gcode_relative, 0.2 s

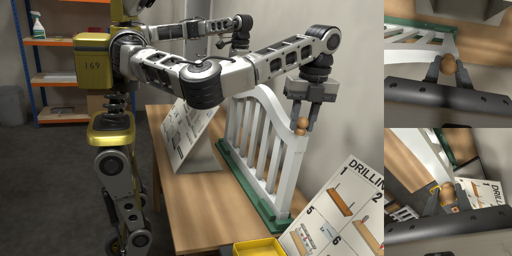R 465 -458 319, 0 0 -100, 96 -28 0, 30. L 459 -1 319, 0 0 -100, 8 100 0, 29. Base. Camera 43 -1019 588, 22 88 -41, 98 -21 5

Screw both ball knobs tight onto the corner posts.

T1 G91 G1 X0.0 Y0.0 Z0.0 A0.0 B0.1 C-22.9 S23.9
T2 G91 G1 X0.0 Y0.0 Z0.0 A0.0 B0.0 C-22.5 S24.0
